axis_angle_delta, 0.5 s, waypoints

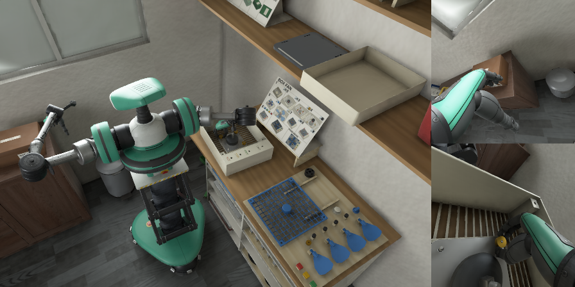R 168 -474 811, 1 0 -100, 55 83 1, 22, tips 14 28 124, 24 65 126, 5 64 125, -10 40 60, -21 39 55. L 365 405 1096, 0 0 -100, -91 -42 0, 96, tips 15 12 123, 21 -106 124, 4 -106 125, -13 -107 122, -28 -104 102. Base. Camera -1059 149 2271, 60 -29 -74, -43 -90 -1

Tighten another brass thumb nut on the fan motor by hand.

right position: 0.0 0.1 -0.1; rotation: -0.01 0.01 1.00 63.6; gripper: 3.1; thumb: 0.1 -0.4 0.0; index: 0.0 0.5 0.0; middle: 0.1 0.5 0.0; ring: 0.0 0.1 0.4; little: 0.0 0.0 0.3
left position: 0.0 0.0 0.0
base: 0.0 0.0 0.0
